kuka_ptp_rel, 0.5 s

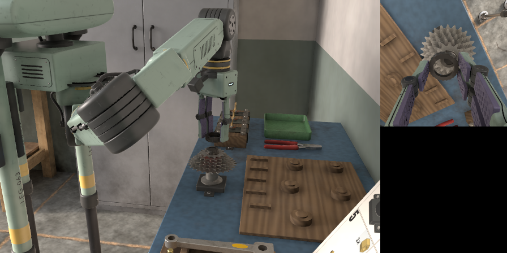R joints 53 106 -56 129 -55 103 -161, 510 89 141, 0 0 -100, -92 39 0, 42. Torso joints 573. Base. Camera 733 -738 459, -31 89 -34, 95 32 0

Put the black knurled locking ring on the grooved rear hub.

PTP_REL {A1 -0.80, A2 -1.51, A3 -1.89, A4 2.97, A5 -1.96, A6 -1.87, A7 0.48}
GRIP(32.0)
